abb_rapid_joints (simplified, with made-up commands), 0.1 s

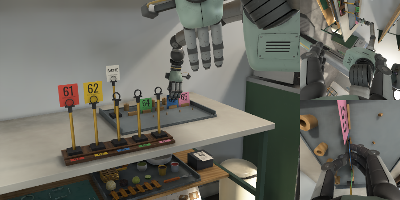R joints 82 59 -123 45 -51 31 -46, 526 -634 76, 10 12 -99, -69 73 2, 0, tips 0 -7 144, 23 7 146, 0 7 146, -23 8 146. L joints 56 142 -61 129 -41 85 -132, 207 365 495, 11 -87 -47, 24 -44 87, 126, tips 0 76 145, 23 -74 147, 0 -74 147, -23 -74 147. Torso joints 895. Base. Camera 101 1000 527, 31 -91 -27, -95 -31 -3
T_ROB_R: MoveAbsJ [82.2,58.8,-122.7,45.2,-51.0,30.6,-46.0], v10, fine, tool0;
T_ROB_R: g_MoveTo 0.0;
T_ROB_R: Set_thumb [0.0,-7.1,144.4];
T_ROB_R: Set_index [23.0,7.3,146.3];
T_ROB_R: Set_middle [0.0,7.4,146.4];
T_ROB_R: Set_ring [-23.0,7.7,146.0];
T_ROB_L: MoveAbsJ [55.7,142.3,-61.2,129.1,-40.7,84.8,-131.9], v10, fine, tool0;
T_ROB_L: g_MoveTo 126.1;
T_ROB_L: Set_thumb [0.0,75.7,144.9];
T_ROB_L: Set_index [23.0,-74.0,146.6];
T_ROB_L: Set_middle [0.0,-74.0,146.6];
T_ROB_L: Set_ring [-23.0,-74.0,146.6];
Set_torso [895.1];
Set_base [0.0,0.0,0.0];

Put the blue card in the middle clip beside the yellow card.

T_ROB_R: MoveAbsJ [82.4,58.9,-122.7,45.2,-51.1,30.6,-46.1], v10, fine, tool0;
T_ROB_R: Set_thumb [0.0,2.7,139.7];
T_ROB_R: Set_index [23.0,2.8,144.4];
T_ROB_R: Set_middle [0.0,2.3,144.6];
T_ROB_R: Set_ring [-23.0,3.7,144.1];
T_ROB_L: Set_index [23.0,-74.1,146.5];
T_ROB_L: Set_middle [0.0,-74.1,146.5];
T_ROB_L: Set_ring [-23.0,-74.1,146.5];
Set_base [-0.2,-0.1,0.0];
